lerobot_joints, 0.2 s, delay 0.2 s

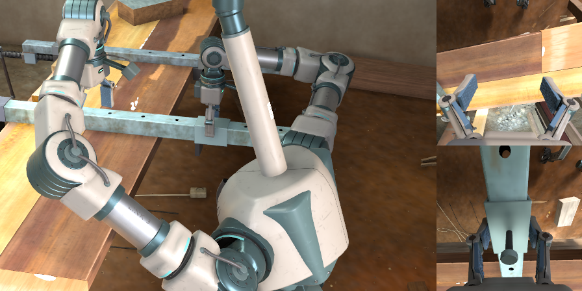R joints 18 97 13 116 102 -98 15, 408 -454 839, 1 0 -100, -22 97 0, 55. L joints 147 16 -81 78 -54 115 -107, 451 38 1107, 0 0 -100, 0 100 0, 96. Torso joints 134. Base. Camera -283 1113 1825, 34 -78 -52, -92 -40 1
{"right_j1.pos": 18.2, "right_j2.pos": 96.9, "right_j3.pos": 13.1, "right_j4.pos": 116.4, "right_j5.pos": 101.9, "right_j6.pos": -98.4, "right_j7.pos": 15.2, "right_grip.pos": 57, "left_j1.pos": 147.4, "left_j2.pos": 16.4, "left_j3.pos": -80.7, "left_j4.pos": 77.6, "left_j5.pos": -54.0, "left_j6.pos": 115.2, "left_j7.pos": -107.2, "left_grip.pos": 100, "t1.pos": 134.3, "forward.pos": 0.0, "left.pos": 0.0, "turn_left.pos": 0.0}

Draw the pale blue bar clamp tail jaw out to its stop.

{"right_j1.pos": 21.5, "right_j2.pos": 85.8, "right_j3.pos": 17.7, "right_j4.pos": 119.2, "right_j5.pos": 96.9, "right_j6.pos": -110.8, "right_j7.pos": 17.1, "right_grip.pos": 51, "left_j1.pos": 147.2, "left_j2.pos": 16.7, "left_j3.pos": -80.8, "left_j4.pos": 78.1, "left_j5.pos": -53.9, "left_j6.pos": 115.0, "left_j7.pos": -107.1, "left_grip.pos": 100, "t1.pos": 135.9, "forward.pos": 0.0, "left.pos": 0.0, "turn_left.pos": 0.0}
